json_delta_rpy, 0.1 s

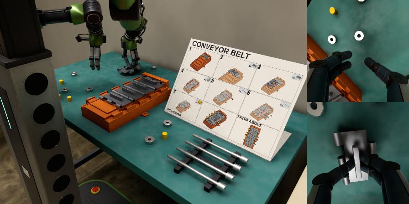R 493 168 884, 0 -5 -100, -1 -100 5, 6, tips 0 -13 144, 12 10 146, -12 10 146. L 258 138 958, -17 -7 -98, 72 67 -18, 24, tips 0 22 146, 12 -20 147, -12 -20 146. Base. Camera -366 -756 1379, 65 58 -50, 67 -75 0

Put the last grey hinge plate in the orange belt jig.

{"right": {"position": {"x": -15.2, "y": -12.1, "z": 14.3}, "rotation": {"roll": 0.9, "pitch": 0.1, "yaw": 4.4}, "grip": 0.00}}
